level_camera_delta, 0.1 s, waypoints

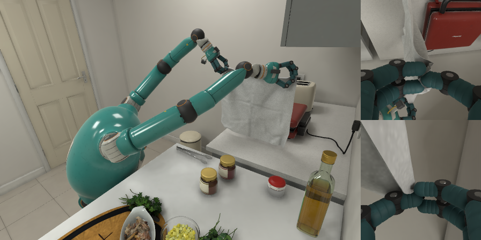R 481 228 868, 98 18 10, 13 -93 34, 0, tips 0 -7 129, 12 1 130, -12 3 131. L 228 236 1077, 61 77 -21, 56 -22 80, 0, tips 0 9 129, 12 -3 130, -12 -3 130. Camera 614, -3 43 90, 100 7 0

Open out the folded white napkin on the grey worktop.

R499501499500500500500t500506496i500496498m500494497 L500500499500500501500t500493496i500506497m500505497
